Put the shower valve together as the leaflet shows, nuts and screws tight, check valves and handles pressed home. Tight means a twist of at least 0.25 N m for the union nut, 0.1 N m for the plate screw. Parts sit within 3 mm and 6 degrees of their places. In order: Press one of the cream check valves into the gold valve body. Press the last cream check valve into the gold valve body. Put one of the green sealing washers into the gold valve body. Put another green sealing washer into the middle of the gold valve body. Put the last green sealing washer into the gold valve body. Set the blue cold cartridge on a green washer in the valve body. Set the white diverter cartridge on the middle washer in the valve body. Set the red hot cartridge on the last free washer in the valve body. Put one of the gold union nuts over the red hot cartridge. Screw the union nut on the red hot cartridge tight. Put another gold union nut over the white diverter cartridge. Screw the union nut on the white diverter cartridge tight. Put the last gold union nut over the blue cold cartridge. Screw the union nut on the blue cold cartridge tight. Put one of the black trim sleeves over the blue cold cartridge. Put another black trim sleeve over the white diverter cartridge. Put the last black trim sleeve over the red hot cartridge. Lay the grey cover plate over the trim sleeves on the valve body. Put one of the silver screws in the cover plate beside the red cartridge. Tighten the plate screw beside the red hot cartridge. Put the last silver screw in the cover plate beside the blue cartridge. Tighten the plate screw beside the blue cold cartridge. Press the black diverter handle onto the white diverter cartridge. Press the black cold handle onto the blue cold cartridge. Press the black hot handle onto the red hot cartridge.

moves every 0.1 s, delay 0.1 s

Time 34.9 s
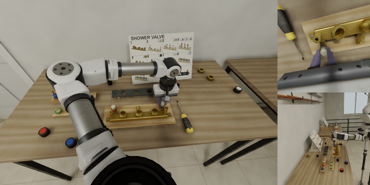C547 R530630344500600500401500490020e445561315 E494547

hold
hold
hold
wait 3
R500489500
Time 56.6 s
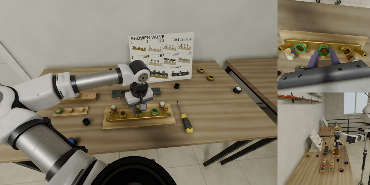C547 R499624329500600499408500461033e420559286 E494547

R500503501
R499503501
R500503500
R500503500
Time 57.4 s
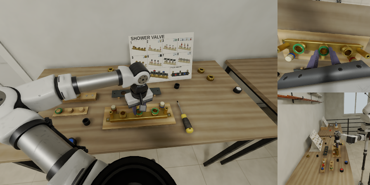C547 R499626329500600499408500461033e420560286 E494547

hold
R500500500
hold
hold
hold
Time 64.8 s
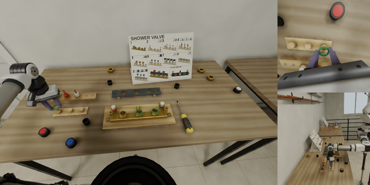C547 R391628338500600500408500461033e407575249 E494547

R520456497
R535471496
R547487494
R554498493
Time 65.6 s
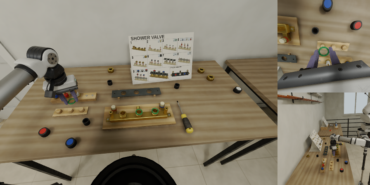C547 R423612334500600500408500461033e408565245 E494547

R556500494
R555500494
R555500494
R556500494
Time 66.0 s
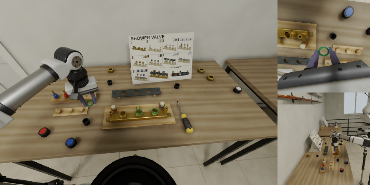C547 R445613331500600500408500461033e408563248 E494547

R557499494
R556500493
R553502493
R544511495
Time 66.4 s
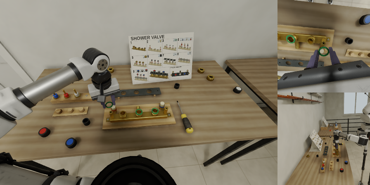C547 R467612329500600500408500460033e410560258 E494547

R533520497
R519525498
R508524499
R501517500
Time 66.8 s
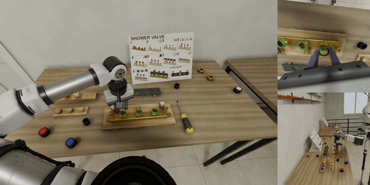C547 R479620327500600500408500461033e412561267 E494547

R500509500
hold
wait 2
R499501500
R499502499
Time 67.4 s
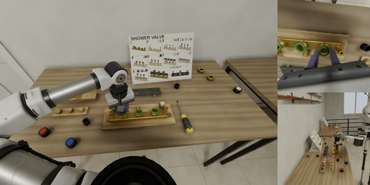C547 R479624327500600500408500461033e411563267 E494547

R499503499
R500503499
R500504499
R500504500
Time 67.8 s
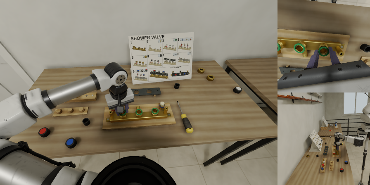C547 R479625327500600500408500461033e411564267 E494547

R500504500
R500503500
R500500500
hold
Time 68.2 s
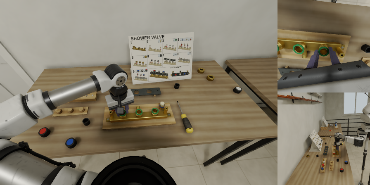C547 R479626327500600500408500461033e411564267 E494547

hold
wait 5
R501501500
R501502499
hold
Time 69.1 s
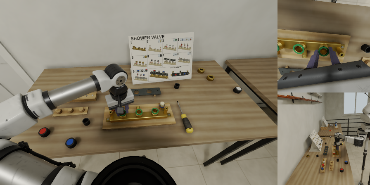C547 R479626327500600500408500461033e411564267 E494547

R500502500
R500500500
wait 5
R500500500500500500515
R500500500500500500513
hold
hold
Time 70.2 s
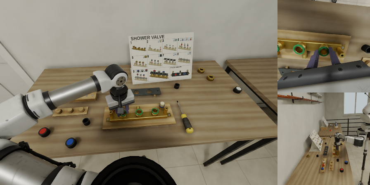C547 R479626327500600500408500461033e411564267 E494547

hold
hold
hold
hold
R500491500
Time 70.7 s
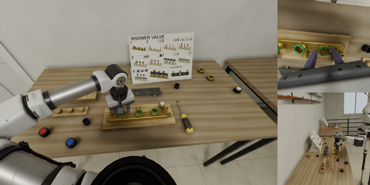C547 R479626327500600500408500461046e411564267 E494547

R499480501
R496468502
R491463503
R477470507500499500500
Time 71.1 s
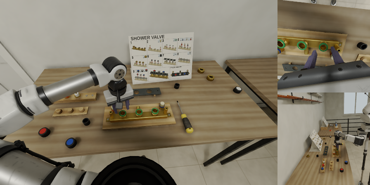C547 R478617327500600500408500461046e411561266 E494547

R462482512500498500500
R452493516500497500500
R451498518500497500500
R451500517500497501500
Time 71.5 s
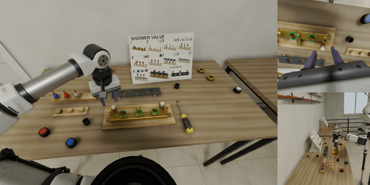C547 R466610331501600500409501459046e410559260 E494547

R450500517500497501500
R450500517500497501500
R450500517500497500500
R451500516500497500500
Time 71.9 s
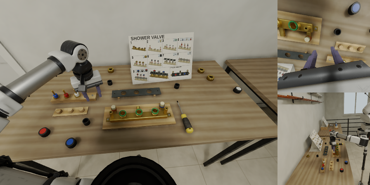C547 R446610338500600500411500455046e409562256 E494547

R451501515500497501503
R450501516500497501500
R450500517
R450500518501497501500
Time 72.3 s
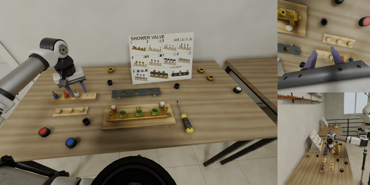C547 R423610346501600499413500451046e409563257 E494547

R451500518501497501503
R451500517500497501496
R450500517500497501500
R450500517500497501500
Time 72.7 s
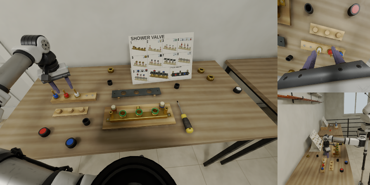C547 R403610352500600499415500447050e410564262 E494547

R451500518501497500505
R453506517
R458516515501498501500
R472528511
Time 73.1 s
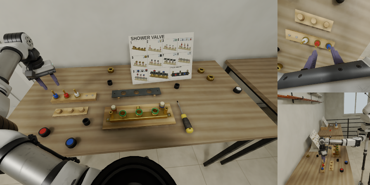C547 R384612359501600500417501445045e413565273 E494547

R486535507500499501500
R496534503
R499527501
R500517500
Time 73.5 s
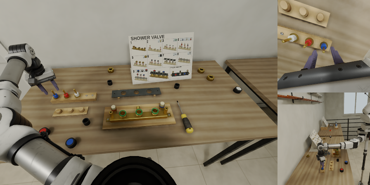C547 R378624361501600500417500444045e414571279 E494547

R500508500
hold
R501501500
hold
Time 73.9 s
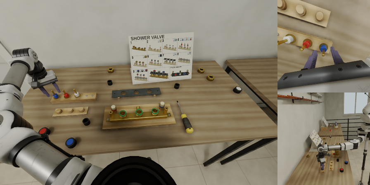C547 R378628361500600500418500443045e414573278 E494547

hold
hold
R500503500500500500496
R500507500500500500492
R500511500
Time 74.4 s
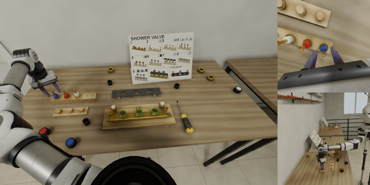C547 R378628361500600500418500443045e414573278 E494547

R500511500500500500491
R500508500
R500504500
R500502500
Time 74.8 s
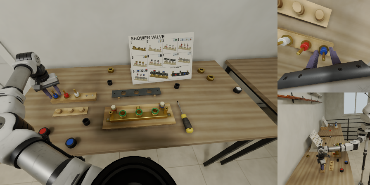C547 R378632361500600500418500443036e414575278 E494547

R500501500500500500475
hold
hold
hold
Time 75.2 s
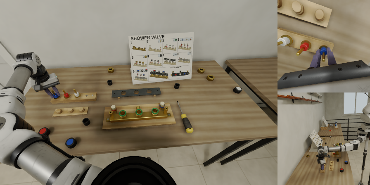C547 R378633361500600500418500443021e414576278 E494547

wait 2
R500490500
R500479500
R500464500
R502455500
R506449499
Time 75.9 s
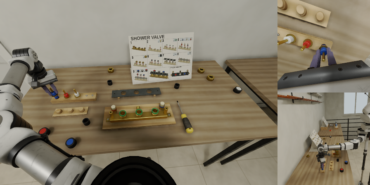C547 R378625361500600500418500443021e414572278 E494547

R512450497
R527464493500501500500
R542481490500502500500
R552494489500503500500
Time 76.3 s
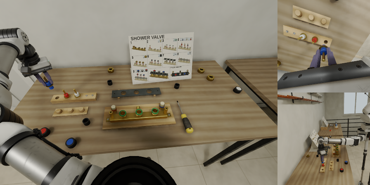C547 R383606360500600500417500444021e414562276 E494547

R554498489
R555501488499502499500
R555501488499502499500
R555501488500502499500
